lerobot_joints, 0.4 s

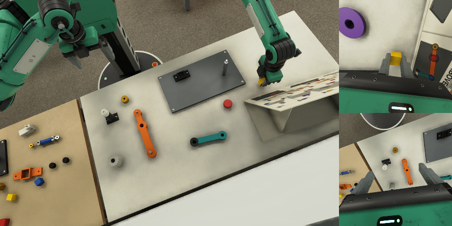R joints 95 4 -63 103 102 -115 103, 418 74 318, 0 0 -100, 0 100 0, 110. L joints 88 78 -99 73 93 -79 -97, 538 691 36, 0 0 -100, 100 -4 1, 24. Torso joints 563. Camera 899 310 891, -36 -5 -93, 23 96 -14
{"right_j1.pos": 95.2, "right_j2.pos": 3.8, "right_j3.pos": -63.2, "right_j4.pos": 102.6, "right_j5.pos": 101.9, "right_j6.pos": -115.1, "right_j7.pos": 102.7, "right_grip.pos": 100, "left_j1.pos": 87.6, "left_j2.pos": 78.0, "left_j3.pos": -98.6, "left_j4.pos": 73.3, "left_j5.pos": 92.7, "left_j6.pos": -78.8, "left_j7.pos": -97.0, "left_grip.pos": 22, "t1.pos": 562.6}

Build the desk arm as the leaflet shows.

{"right_j1.pos": 95.2, "right_j2.pos": 3.8, "right_j3.pos": -63.2, "right_j4.pos": 102.7, "right_j5.pos": 101.9, "right_j6.pos": -115.1, "right_j7.pos": 102.7, "right_grip.pos": 100, "left_j1.pos": 91.5, "left_j2.pos": 79.3, "left_j3.pos": -95.2, "left_j4.pos": 75.3, "left_j5.pos": 91.2, "left_j6.pos": -86.0, "left_j7.pos": -94.9, "left_grip.pos": 0, "t1.pos": 562.6}
